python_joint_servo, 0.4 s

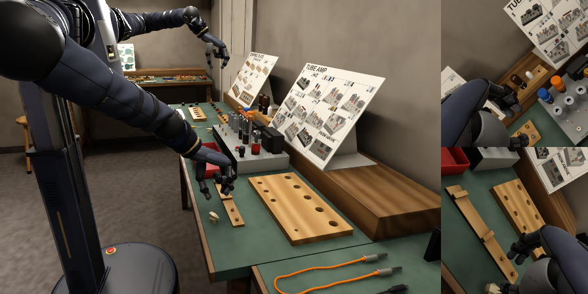R joints 80 73 -124 124 11 -41 63, 427 -302 71, 11 -21 -97, 90 45 1, 31, tips 15 24 124, 24 70 125, 6 70 125, -10 40 66, -21 39 59. L joints 119 84 -111 129 70 -68 50, 459 330 316, 0 0 -100, -100 0 0, 31, tips 15 -24 124, 24 -69 125, 6 -70 125, -10 -40 66, -21 -39 59. Torso joints 789. Base. Camera 402 -915 450, 5 92 -38, 100 -6 0
right.servo_j([1.404, 1.275, -2.167, 2.163, 0.185, -0.721, 1.107])
right.gripper.move(0.031)
right.move_thumb(0.015, 0.024, 0.124)
right.move_index(0.024, 0.070, 0.125)
right.move_middle(0.006, 0.070, 0.125)
right.move_ring(-0.010, 0.040, 0.066)
right.move_little(-0.021, 0.039, 0.059)
left.servo_j([2.069, 1.459, -1.941, 2.252, 1.215, -1.186, 0.871])
left.gripper.move(0.031)
left.move_thumb(0.015, -0.024, 0.124)
left.move_index(0.024, -0.069, 0.125)
left.move_middle(0.006, -0.070, 0.125)
left.move_ring(-0.010, -0.040, 0.066)
left.move_little(-0.021, -0.039, 0.059)
torso.move(0.789)
base.move(0.000, 0.000, 0.000)

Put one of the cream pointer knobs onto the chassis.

right.servo_j([1.360, 1.350, -2.182, 2.055, 0.174, -0.430, 0.859])
right.gripper.move(0.032)
right.move_middle(0.005, 0.071, 0.125)
right.move_little(-0.021, 0.038, 0.058)
left.servo_j([2.066, 1.460, -1.943, 2.252, 1.210, -1.183, 0.872])
torso.move(0.790)
